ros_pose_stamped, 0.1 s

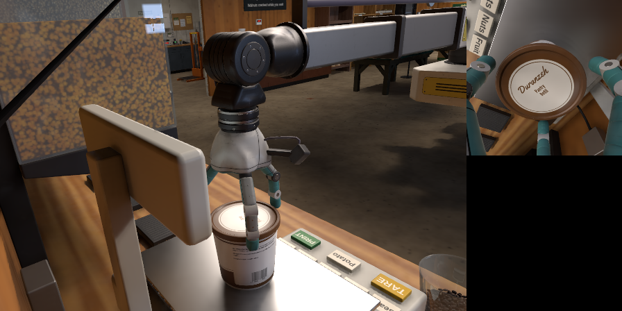R 29 943 237, 0 2 -100, -2 100 2, 126, tips 0 -74 147, 60 34 147, -61 34 147. Camera -351 1235 526, 75 -56 -36, -61 -79 -6
pose: {position: {x: 0.0292, y: 0.9427, z: 0.2367}, orientation: {x: -0.009, y: 1.000, z: 0.009, w: 0.001}}
gripper: {position: 0.1258}
thumb: {thumb_x: 0.0000, thumb_y: -0.0738, thumb_z: 0.1467}
index: {index_x: 0.0604, index_y: 0.0337, index_z: 0.1468}
middle: {middle_x: -0.0611, middle_y: 0.0336, middle_z: 0.1468}

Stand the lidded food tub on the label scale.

pose: {position: {x: 0.0291, y: 0.9427, z: 0.2368}, orientation: {x: -0.009, y: 1.000, z: 0.009, w: 0.001}}
gripper: {position: 0.1338}
thumb: {thumb_x: 0.0000, thumb_y: -0.0755, thumb_z: 0.1467}
index: {index_x: 0.0640, index_y: 0.0367, index_z: 0.1466}
middle: {middle_x: -0.0652, middle_y: 0.0374, middle_z: 0.1468}
